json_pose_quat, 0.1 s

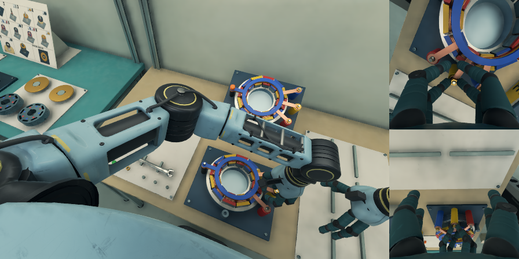R 351 -291 987, 0 26 -97, -100 1 0, 112, tips 19 -66 132, 19 66 131, -19 66 131, -19 -66 131. L 342 -136 971, -5 7 -100, 85 53 0, 8, tips 19 12 131, 19 -13 131, -19 -13 131, -19 13 131. Base. Camera 119 24 1532, 51 21 -83, 38 -93 0
{"right": {"position": [0.351, -0.291, 0.987], "rotation": [0.091, -0.697, 0.705, 0.092], "gripper": 0.112, "thumb": [0.019, -0.066, 0.132], "index": [0.019, 0.066, 0.131], "middle": [-0.019, 0.066, 0.131], "ring": [-0.019, -0.066, 0.131]}, "left": {"position": [0.342, -0.136, 0.971], "rotation": [0.040, -0.484, -0.874, -0.020], "gripper": 0.008, "thumb": [0.019, 0.012, 0.131], "index": [0.019, -0.013, 0.131], "middle": [-0.019, -0.013, 0.131], "ring": [-0.019, 0.013, 0.131]}, "base": [0.000, 0.000, 0.000]}

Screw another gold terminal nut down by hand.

{"right": {"index": [0.019, 0.066, 0.132], "middle": [-0.019, 0.066, 0.132], "ring": [-0.019, -0.067, 0.131]}, "left": {"position": [0.347, -0.134, 0.970], "rotation": [0.036, -0.587, -0.809, -0.028], "gripper": 0.009, "middle": [-0.019, -0.007, 0.129], "ring": [-0.019, 0.006, 0.129]}}
